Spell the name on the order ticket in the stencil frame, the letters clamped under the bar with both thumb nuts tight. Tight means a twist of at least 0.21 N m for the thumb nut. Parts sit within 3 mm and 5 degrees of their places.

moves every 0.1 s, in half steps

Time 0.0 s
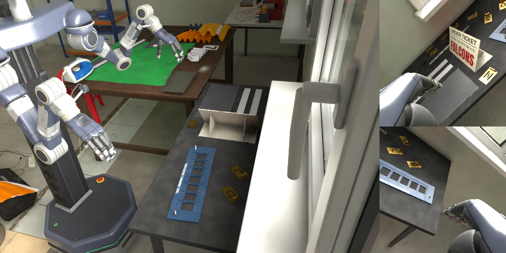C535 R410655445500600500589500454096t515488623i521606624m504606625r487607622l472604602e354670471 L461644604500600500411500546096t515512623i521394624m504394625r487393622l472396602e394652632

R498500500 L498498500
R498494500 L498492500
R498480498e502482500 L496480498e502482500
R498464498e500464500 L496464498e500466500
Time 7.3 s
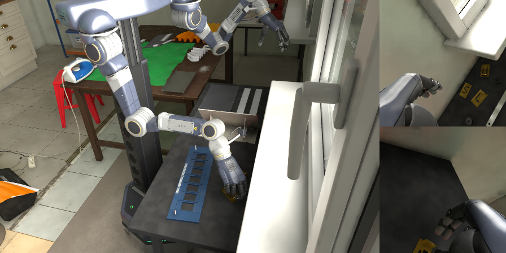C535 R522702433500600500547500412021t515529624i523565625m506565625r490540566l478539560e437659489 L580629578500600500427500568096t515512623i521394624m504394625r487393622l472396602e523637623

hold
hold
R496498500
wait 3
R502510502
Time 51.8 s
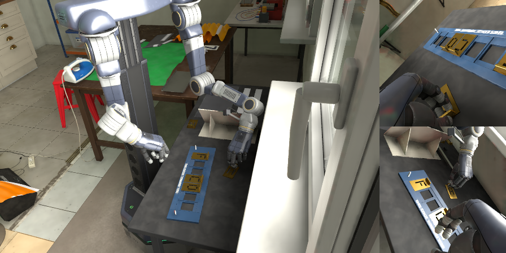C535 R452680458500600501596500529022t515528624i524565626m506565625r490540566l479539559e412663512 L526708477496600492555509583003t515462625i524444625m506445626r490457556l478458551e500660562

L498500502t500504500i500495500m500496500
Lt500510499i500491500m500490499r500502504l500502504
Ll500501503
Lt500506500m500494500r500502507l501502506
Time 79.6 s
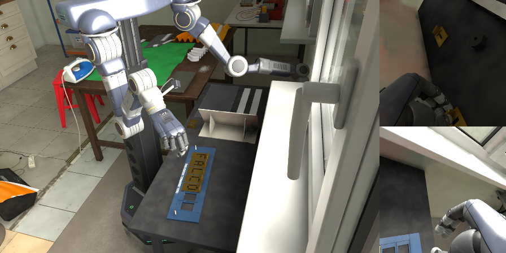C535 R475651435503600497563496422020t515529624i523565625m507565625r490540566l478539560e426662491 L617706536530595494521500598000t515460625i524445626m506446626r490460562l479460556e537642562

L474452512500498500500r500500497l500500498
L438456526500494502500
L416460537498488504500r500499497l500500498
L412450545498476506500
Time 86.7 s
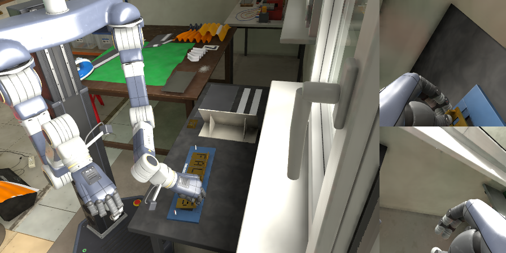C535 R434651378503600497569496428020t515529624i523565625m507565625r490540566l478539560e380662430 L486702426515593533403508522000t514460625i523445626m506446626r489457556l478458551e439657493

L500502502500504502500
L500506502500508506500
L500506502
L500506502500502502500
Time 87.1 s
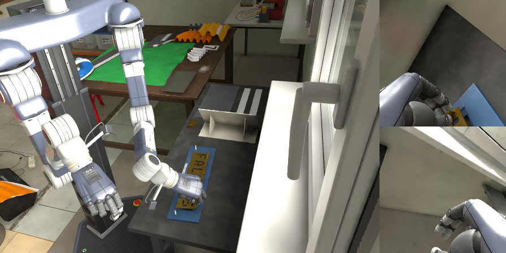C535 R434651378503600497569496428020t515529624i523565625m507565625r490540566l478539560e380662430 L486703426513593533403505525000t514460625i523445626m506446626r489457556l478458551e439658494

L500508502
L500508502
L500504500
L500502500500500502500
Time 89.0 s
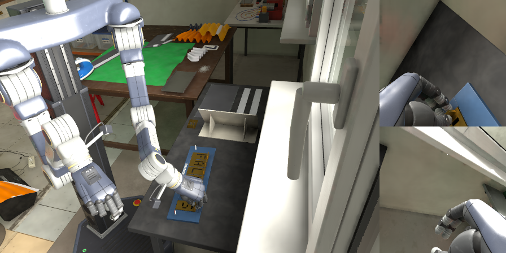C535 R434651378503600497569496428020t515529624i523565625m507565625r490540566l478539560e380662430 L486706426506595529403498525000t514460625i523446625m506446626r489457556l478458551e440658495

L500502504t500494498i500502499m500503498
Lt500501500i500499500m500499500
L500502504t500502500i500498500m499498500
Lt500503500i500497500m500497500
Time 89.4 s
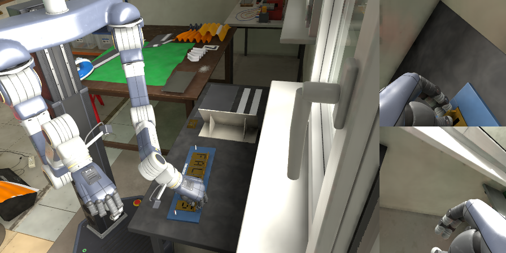C535 R434651378503600497569496428020t515529624i523565625m507565625r490540566l478539560e380662430 L486707426506595529403498525002t514462625i523445625m506445626r489457556l478458551e440658495

Lt500503499i500495500m500496500
Lt500510500i501488501m500490500r500502504l501502502
Lt500509500i501485501l500501502
Li500485501r500502507l500501504
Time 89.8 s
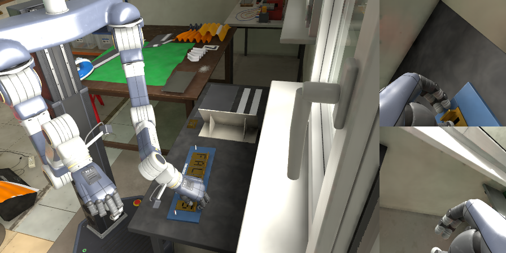C535 R434651378503600497569496428020t515529624i523565625m507565625r490540566l478539560e380662430 L486707426506595529403498525021t514471625i524436625m506435626r490459559l478459553e440658495

Li500488501r500500504l500501503
Li500491501r500500504l501502504
Ll501502503
Li501501500r500500502l501501503
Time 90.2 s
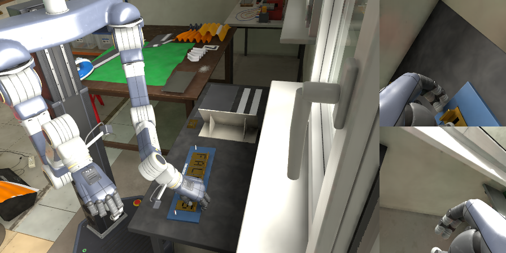C535 R434651378503600497569496428020t515529624i523565625m507565625r490540566l478539560e380662430 L486707426506595530403498525028t514473625i523426626m506434626r490459564l478461557e440658495

Li500507500r500500502
Li500508500
Li500506500r500501501l500500501
L498498502i500505499
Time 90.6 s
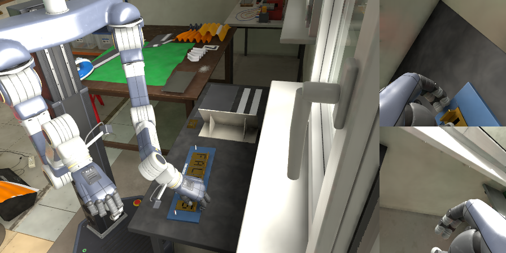C535 R434651378503600497569496428020t515529624i523565625m507565625r490540566l478539560e380662430 L486707426506595529403498525025t514473625i524431626m506434626r490460566l479461559e440658495

L498482504i500505499
L500460510500504500500i500506499
L512456538498524502500i500503500
L524464574496544506500i500499500
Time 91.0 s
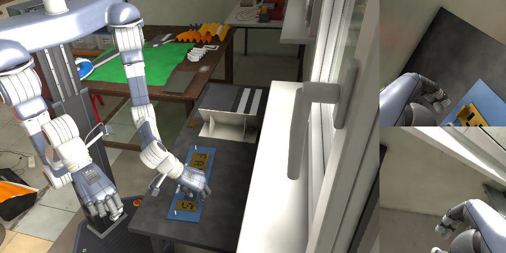C535 R434652377503600497569496428020t515529624i523565625m507565625r490540566l478539560e380662430 L488700432508596528407497537022t514473625i524436625m506434626r490460566l478461559e439660500

L529468602496550508500
L529470616498550512500
L525474620502546516500
L523474620504544516500
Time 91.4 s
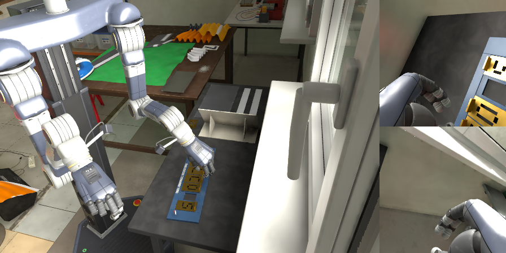C535 R434651378503600497569496428020t515529624i523565625m507565625r490540566l478539560e380662430 L494694457507597524427489567023t514473625i524435625m506434626r490460566l478461559e433663523

L519476622506544516500
L513478624508544516500
L505482624508544512500
L495486626508546510500
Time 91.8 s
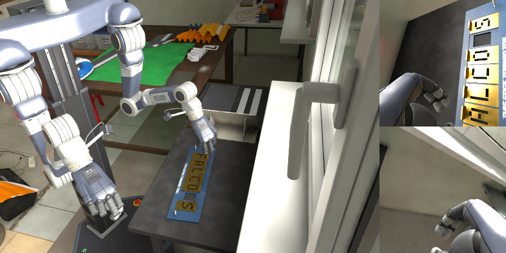C535 R434651378503600497569496428020t515529624i523565625m507565625r490540566l478539560e380662430 L497689485506596527455479587023t514473625i524435625m506434626r490460566l478461559e425662531

L483494624504550506500
L471504620500550502500
L455512618498546500500
L443516618494544498500e436476532
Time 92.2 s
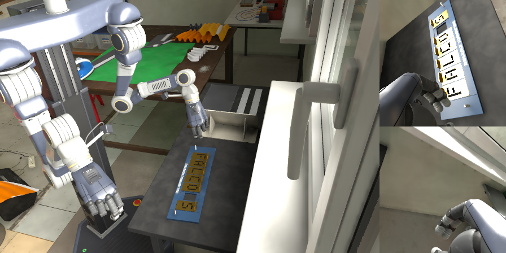C535 R434651378503600497569496428020t515529624i523565625m507565625r490540566l478539560e380662429 L489690511514596522489479597023t514473625i524435625m506434626r490460566l478461559e414659535

L439520616490540498500
L441524616486534498500
L445528616484532496500e470482514
L453528618484530496500e480474550
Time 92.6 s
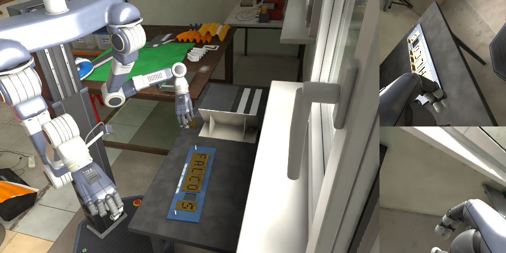C535 R434651378503600497569496428020t515529624i523565625m507565625r490540566l478539560e380662429 L477696537521598506514491599023t514473625i524435625m506434626r490460566l478461559e403654540

L487526604484524494500e503468590
L527522586484516492500e531472596
L540522550490508494500e540488560
L536524516496502496500
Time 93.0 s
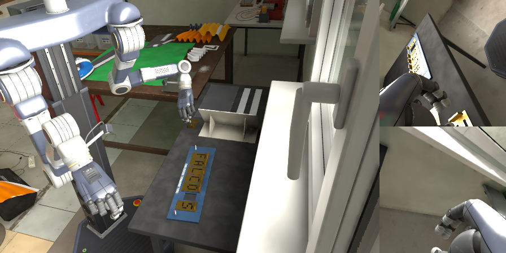C535 R435651378503600497569496428020t515529624i523565625m507565625r490540566l478539560e380662430 L482701552525597494524500597023t514473625i524435625m506434626r490460566l478461559e407649557

L520516500
L506506498
L498500498
hold
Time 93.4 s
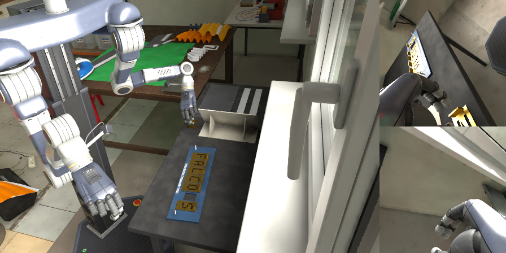C535 R434651378503600497569496428020t515529624i523565625m507565625r490540566l478539560e380662430 L484702551525597494524500597023t514473625i524435625m506434626r490460566l478461559e409650558

hold
L496502496
L492504490
L492508490
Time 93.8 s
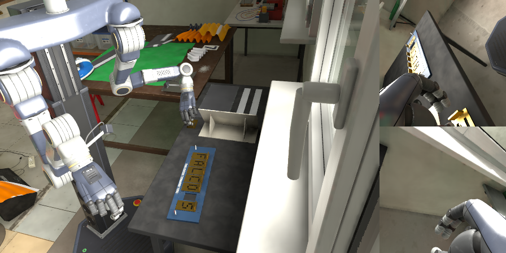C535 R435651378503600497569496428020t515529624i523565625m507565625r490540566l478539560e380662430 L483703550525597494524500597023t514473625i524435625m506434626r490460566l478461559e409650557

L496512496
L498514500
L498516500
L498514500
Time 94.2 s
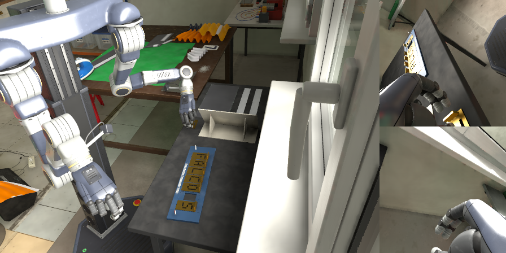C535 R434651378503600497569496428020t515529624i523565625m507565625r490540566l478539560e380662430 L483707550525597494524500597023t514473625i524435625m506434626r490460566l478461559e408650556

L496512500
hold
L498502500
hold
hold
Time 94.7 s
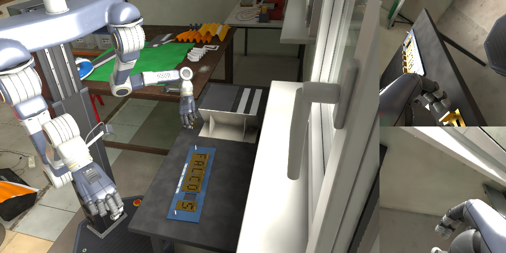C535 R434651378503600497569496428020t515529624i523565625m507565625r490540566l478539560e380662430 L482708550525597494524500597023t514473625i524435625m506434626r490460566l478461559e408651555

hold
hold
hold
L498498498
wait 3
Lt501493499i500504500m500506499
hold
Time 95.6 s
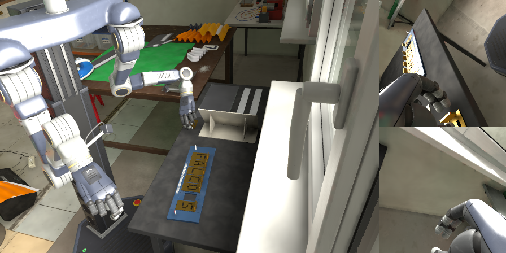C535 R434651378503600497569496428020t515529624i523565625m507565625r490540566l478539560e380662430 L482708549525597494524500597021t515472625i524435625m506435626r490460566l478461559e408651555

Li500504500m500506499
Lt500496500i500504500m500504500
Li500504500m500504500
Lt500497500i500505500m500504500
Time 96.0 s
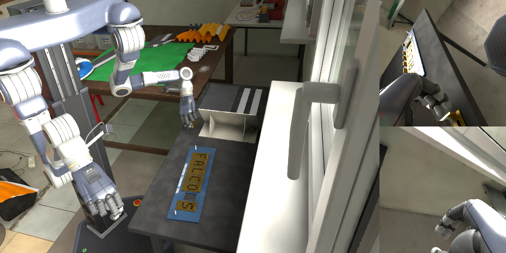C535 R434651378503600497569496428020t515529624i523565625m507565625r490540566l478539560e380662430 L482708549525597494524500597008t515465624i524441625m506442625r490460566l478461559e408651555

Lt500496500i500505500m500504500
Lt500496500i500505500m500504500
Lt500496500i500505500m500504500
Lt500498499i499501499m500500499
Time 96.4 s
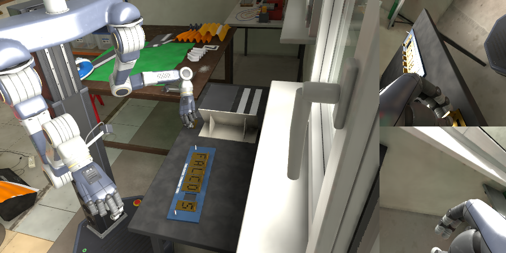C535 R434651378503600497569496428020t515529624i523565625m507565625r490540566l478539560e380662430 L482708549525597494524500597001t515463625i524446626m506446626r490460566l478461559e408651555

Lt500492497i499503498m500502498r500500499l501499499
Lt501487495i498504498m500505497r500500497l501499497
L496490500t501486495i499506498m500506497
L492468500r500500497l501500497
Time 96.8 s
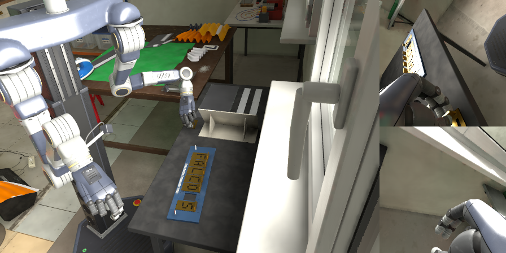C535 R435651378503600497569496428020t515529624i523565625m507565625r490540566l478539560e380662430 L482707549525597494524500597000t515461624i524446625m506446625r490460563l479460557e408650555

L486452488504492500500i499507497m499506497r500500497
L474452456514476504500l500500498
L478460424520460506500i498506498r500500497l500500498
L507470402518452508500
